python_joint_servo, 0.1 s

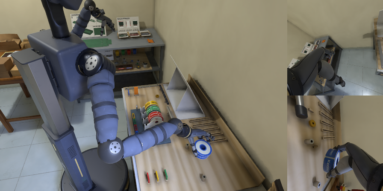R joints -48 43 36 108 18 -40 -1, 302 -646 111, -2 -60 -80, 100 -5 1, 85, tips 14 -2 126, 30 99 126, 2 97 129, -14 120 117, -31 110 99. L joints 52 39 -13 115 46 -115 27, 528 295 421, 0 0 -100, -100 0 0, 96, tips 15 12 123, 21 -106 124, 4 -106 125, -13 -107 122, -28 -104 102. Torso joints 787. Base. Camera -305 -808 891, 58 53 -62, 67 -75 -1
right.servo_j([-0.839, 0.751, 0.627, 1.882, 0.320, -0.691, -0.026])
right.gripper.move(0.085)
right.move_thumb(0.014, -0.002, 0.126)
right.move_index(0.030, 0.099, 0.126)
right.move_middle(0.002, 0.097, 0.129)
right.move_ring(-0.014, 0.120, 0.117)
right.move_little(-0.031, 0.110, 0.099)
left.servo_j([0.911, 0.681, -0.220, 2.001, 0.802, -2.010, 0.480])
left.gripper.move(0.096)
left.move_thumb(0.015, 0.012, 0.123)
left.move_index(0.021, -0.106, 0.124)
left.move_middle(0.004, -0.106, 0.125)
left.move_ring(-0.013, -0.107, 0.122)
left.move_little(-0.028, -0.104, 0.102)
torso.move(0.787)
base.move(0.000, 0.000, 0.000)

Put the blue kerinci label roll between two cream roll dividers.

right.servo_j([-0.887, 0.746, 0.695, 1.972, 0.461, -0.782, 0.021])
right.gripper.move(0.070)
right.move_thumb(0.016, 0.026, 0.128)
right.move_index(0.028, 0.083, 0.130)
right.move_middle(0.002, 0.086, 0.129)
right.move_little(-0.032, 0.112, 0.098)
left.servo_j([0.910, 0.682, -0.220, 2.002, 0.802, -2.010, 0.480])
